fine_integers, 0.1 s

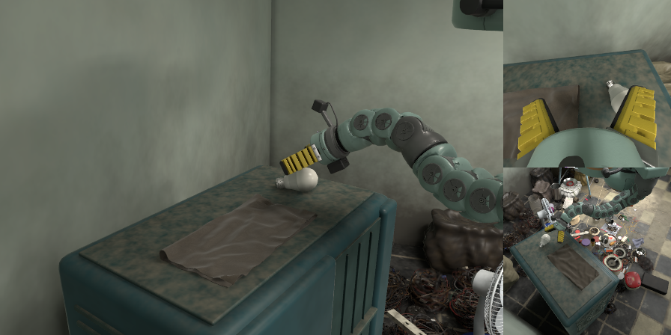R 340 -604 103, 44 -73 -52, -86 -51 -1, 86. Camera 867 180 427, -44 -83 -34, -88 47 0
33976,-60437,10267,20725,-11840,11674,8568

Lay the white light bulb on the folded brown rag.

29847,-62620,9969,19754,-12017,11938,8572
